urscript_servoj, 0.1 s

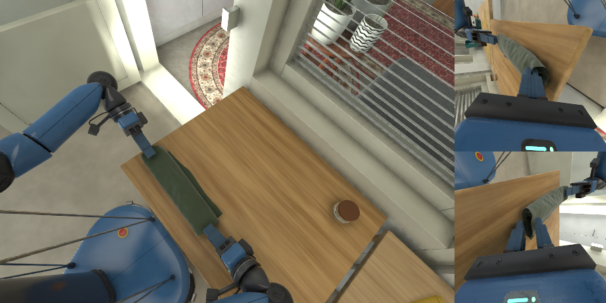R joints 26 -8 95 54 -110 -17, 352 -161 35, 0 84 -54, 0 54 84, 24. L joints 22 -9 97 55 -107 -14, 354 137 38, 0 -84 -54, 0 54 -84, 2. Torso joints 688. Base. Camera 293 -200 679, 35 27 -90, 76 -65 9
servoj([0.4547, -0.1351, 1.6605, 0.9352, -1.9242, -0.2931]) # right
rq_move(189) # right
servoj([0.3806, -0.1618, 1.6954, 0.9580, -1.8656, -0.2445]) # left
rq_move(249) # left
set_torso([0.688])
set_base([0.000, 0.000, 0.0000])

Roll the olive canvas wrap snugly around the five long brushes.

servoj([0.4486, -0.1398, 1.6630, 0.9360, -1.9177, -0.2911]) # right
rq_move(254) # left
